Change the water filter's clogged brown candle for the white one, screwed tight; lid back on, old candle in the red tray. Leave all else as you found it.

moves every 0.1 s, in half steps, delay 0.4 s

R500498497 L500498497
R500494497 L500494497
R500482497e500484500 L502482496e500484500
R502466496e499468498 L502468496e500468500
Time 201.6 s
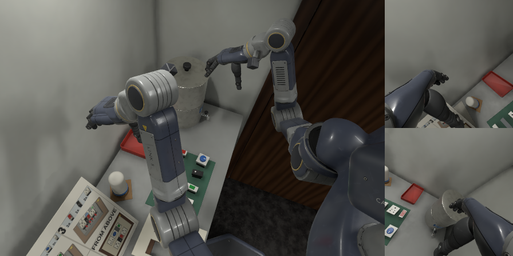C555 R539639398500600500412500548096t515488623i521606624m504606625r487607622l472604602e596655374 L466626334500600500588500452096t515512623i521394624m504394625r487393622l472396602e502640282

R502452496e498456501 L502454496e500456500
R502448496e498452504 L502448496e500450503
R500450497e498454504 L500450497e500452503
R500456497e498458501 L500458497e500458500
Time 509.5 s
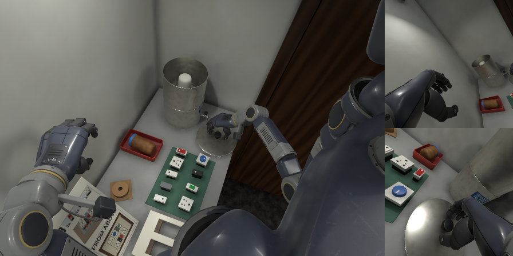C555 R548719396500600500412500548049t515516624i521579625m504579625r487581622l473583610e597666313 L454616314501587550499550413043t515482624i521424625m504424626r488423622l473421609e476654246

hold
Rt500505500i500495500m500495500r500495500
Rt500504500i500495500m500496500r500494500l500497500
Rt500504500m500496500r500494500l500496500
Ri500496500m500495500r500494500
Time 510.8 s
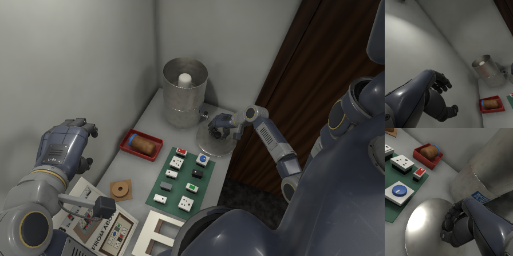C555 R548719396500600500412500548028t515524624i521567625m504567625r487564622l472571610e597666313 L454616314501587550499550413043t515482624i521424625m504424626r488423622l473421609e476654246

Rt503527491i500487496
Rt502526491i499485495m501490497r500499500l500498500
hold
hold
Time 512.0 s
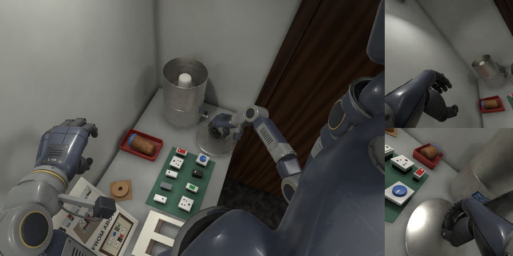C555 R548719396500600500412500548024t515528624i521566625m504567626r487561622l472562609e597666313 L454616314501587550499550413043t515482624i521424625m504424626r488423622l473421609e476654246

R502438499t503530488i499482494m501488495
R502440499498498501500t503534486i499480493m501487495
R502440499t503535485i499479493m501486495
R502440499500500500500
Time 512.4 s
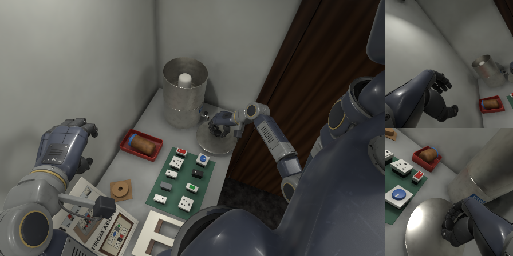C555 R548714396500600500412500548024t516528624i521566625m504567626r487561622l472562609e598666313 L454616314501587550499550413043t515482624i521424625m504424626r488423622l473421609e476654246

R503442498m501486494
R502442496
R502440499
R502438499
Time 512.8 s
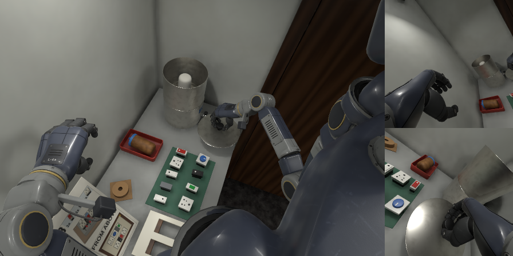C555 R548701396500600500412500547023t516528624i521566625m504567626r487561622l472562609e598666316 L454616314501587550499550413043t515482624i521424625m504424626r488423622l473421609e476654246

R503438500e515498542
R503438500
R506440501
R502442499
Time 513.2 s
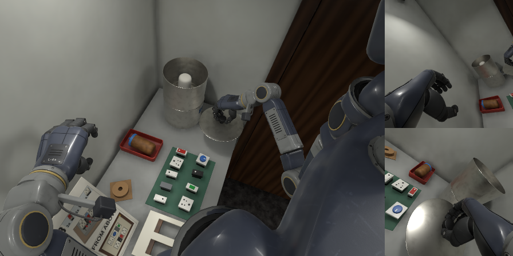C555 R548688395500600500412500548023t516529624i520566625m504567626r487561622l472562609e599666320 L454616314501587550499550413043t515482624i521424625m504424626r488423622l473421609e476654246

R502442499
R502440499
R502440499
R502442499
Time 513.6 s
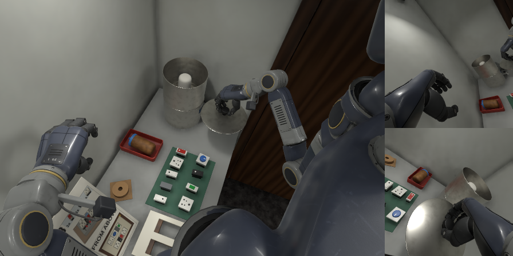C555 R548675396500600500412500548023t516529624i520566625m504567626r487561622l472562609e602666329 L454616314501587550499550413043t515482624i521424625m504424626r488423622l473421609e476654246

R500444500
R495444504
R484448512
R474452523e499466570
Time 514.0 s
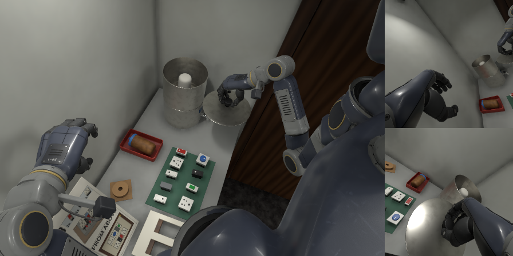C555 R548662396500600500412500548023t516529624i520566625m504567626r487561622l472562609e604664340 L454616314501587550499550413043t515482624i521424625m504424626r488423622l473421609e476654246

R467462526e494466563
R461472528e486470554
R459482532
R457488536 L502498499
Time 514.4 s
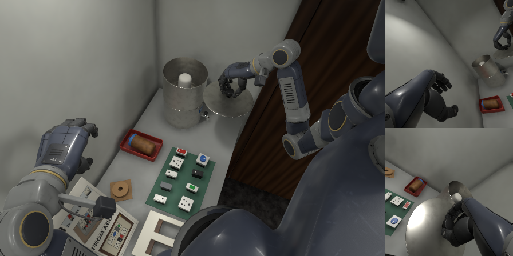C555 R547651397500600500412500548023t516529624i520566625m504567626r487561622l472562609e604659353 L454616314501587550499550413043t515482624i521424625m504424626r488423622l473421609e476654246

R456494535
R457498533
R459498535t502534486i500478492m501485494
R458496538
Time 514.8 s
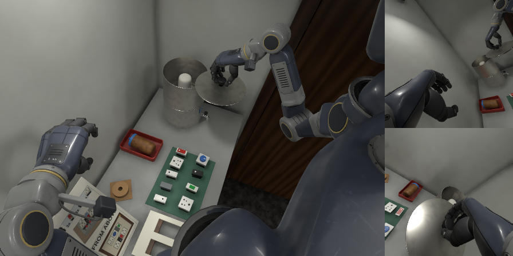C555 R538645404501600500412501548023t516529624i520566625m504567626r487561622l472562609e602652365 L454616314501587550499550413043t515482624i521424625m504424626r488423622l473421609e476654246

R458496538
R457498536
R457500536
R460500536
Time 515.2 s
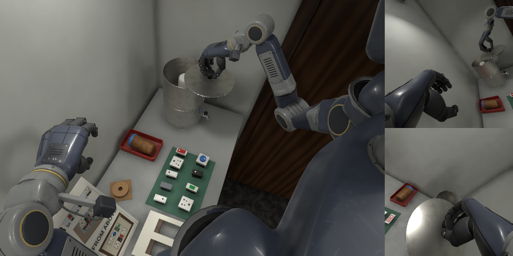C555 R528644412501600499412501548023t516528624i521566625m504567626r487561622l472562609e597647371 L454616315501587550499550413043t515482624i521424625m504424626r488423622l473421609e476654246

R459502535
R459502532
R465502527
R475500520
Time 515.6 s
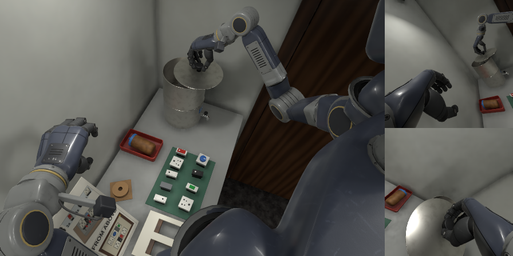C555 R519644421501600499412501548023t515528624i522565625m504567626r487561622l472562609e591642377 L454616315501587550499550413043t515482624i521424625m504424626r488423622l473421609e476654246

R487500510
hold
hold
hold
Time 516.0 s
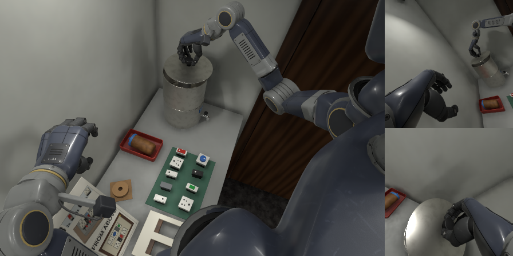C555 R510645428501600500412501548023t515528624i522565625m504567626r487561622l472562609e586636380 L454616315501587550499550413043t515482624i521424625m504424626r488423622l473421609e476654246

R503500498
R502504499
R503508500
R506510501
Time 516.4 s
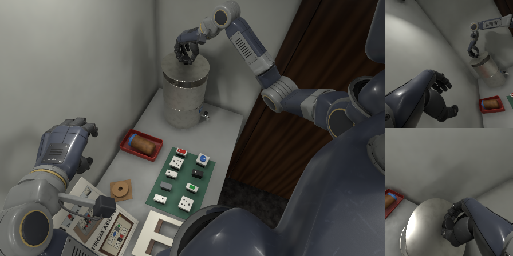C555 R508646430500600500412500548023t515528624i522565625m504567626r487561622l472562609e584636381 L454616314501587550499550413043t515482624i521424625m504424626r488423622l473421609e476654246

R504510499e507502499
R502510499
R502510499
R503510498
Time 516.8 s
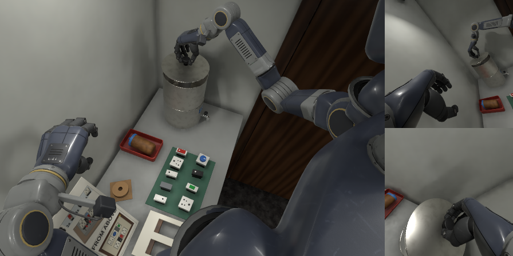C555 R508647430500600500412500548023t515528624i522565625m504567626r487561622l472562609e585636380 L454616315501587550499550413043t515482624i521424625m504424626r488423622l473421609e476654246

R503510498
R502508499t504534486m501484493
R503506500
R503506500
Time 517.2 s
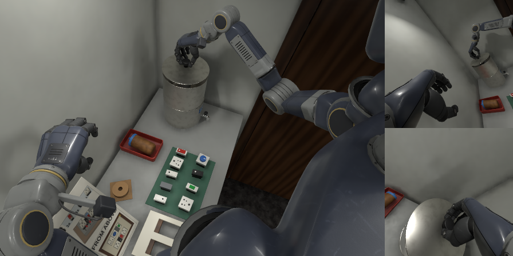C555 R508650430500600500412500548023t515528624i522565625m504567626r487561622l472562609e586637380 L454616315501587550499550413043t515482624i521424625m504424626r488423622l473421609e476654246

R502506499
R503504498
R503504498
R503502498
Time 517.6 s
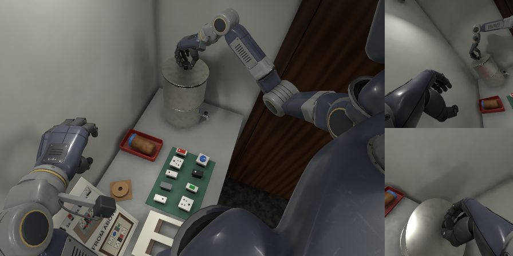C555 R508652430500600500412500548023t516528624i522565625m504567626r487561622l472562609e586638379 L454616315501587550499550413043t515482624i521424625m504424626r488423622l473421609e476654246

hold
hold
R502500499
R499502498
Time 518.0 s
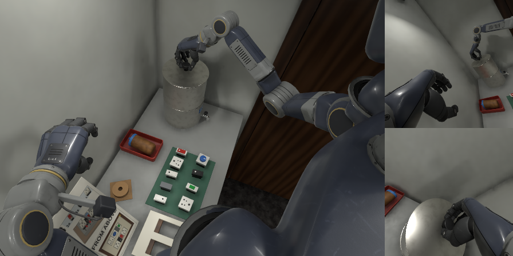C555 R508654430500600500412500548023t516528624i522565625m504567626r487561622l472562609e586639378 L454616315501587550499550413043t515482624i521424625m504424626r488423622l473421609e476654246

R499504498
R500506500
hold
hold
R500508500t501518495i498489497m500492497
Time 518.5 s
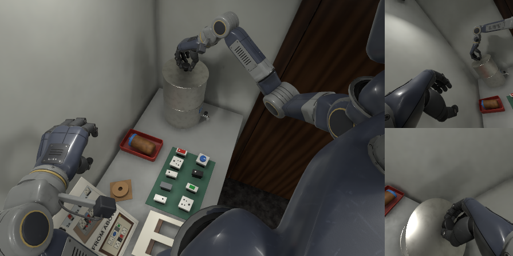C555 R508654430500600500412500548023t516528624i522565625m504566625r487561622l472562609e586639378 L454616314501587550499550413043t515482624i521424625m504424626r488423622l473421609e476654246

Rt500501500i500500501m500499500
Rt500499500i500502500m500502500r500502500l500502500
Rt500498500i501503500m500503500r500503500l500503500
Rt500498500i500504500m500504500r500505500l500505500
Rt500492500i500508500m500507500r500510500l500510500
R503496498t500485500i499515500m500515500r500515500l500518500
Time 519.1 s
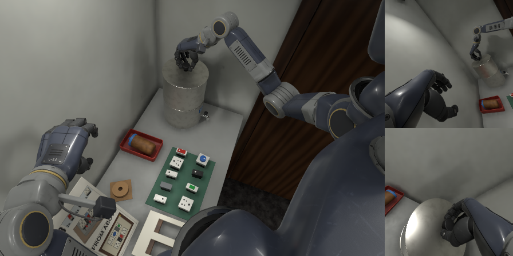C555 R508654430500600500412500548026t516526624i522566626m504567625r487561622l472562609e586639378 L454616314501587550499550413043t515482624i521424625m504424626r488423622l473421609e476654246

Rt500485500i499515500m500514500r500519500l499519500
Rr500513500l501513499
Rr500508499l501506499
hold
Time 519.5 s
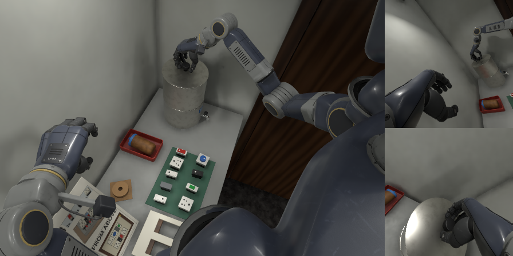C555 R508655430500600500412500548034t516523624i522571626m504572625r487567622l472568610e586639378 L454616315501587550499550413043t515482624i521424625m504424626r488423622l473421609e476654246

Rt499500500r500501500
hold
hold
R502484499t500492500i500508500m500509500r500508500l500505499
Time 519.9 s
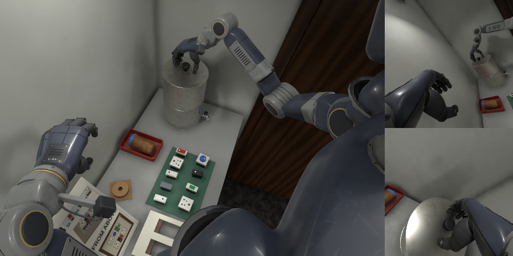C555 R508655430500600500412500548063t516508624i521586626m504585625r487586622l473588609e586639378 L454616314501587550499550413043t515482624i521424625m504424626r488423622l473421609e476654246

R502470496t500483500i500517500m500517500r500516500l500511496
R502452496t500481499i500516499m500519500r500519500l500512495
R503444495i500510498l500509496
R510442484l499507496
R519450472
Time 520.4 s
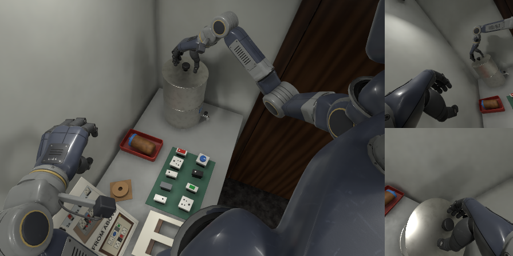C555 R508653430500600500412500548073t515503625i521591626m504591626r487591622l472592608e586639378 L454616314501587550499550413043t515482624i521424625m504424626r488423622l473421609e476654246

R527462463
R531476455
R532488450498500501500e523518490
R531494448
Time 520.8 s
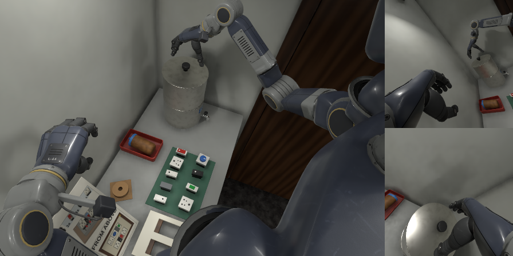C555 R509642428500600500412500548096t515488623i521605624m504606626r487607622l472602604e585635381 L454616315501587550499550413043t515482624i521424625m504424626r488423622l473421609e476654246

R531500448
R527500446
R528500448
R529500447
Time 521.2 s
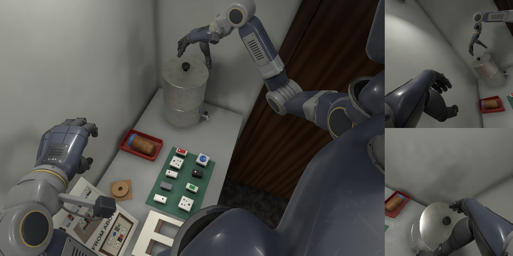C555 R516637418499600500412499548096t515488623i521605624m504607626r487607622l472602604e589637380 L454616314501587550499550413043t515482624i521424625m504424626r488423622l473421609e476654246

R529498447
R528498448
R521498456
R515498468
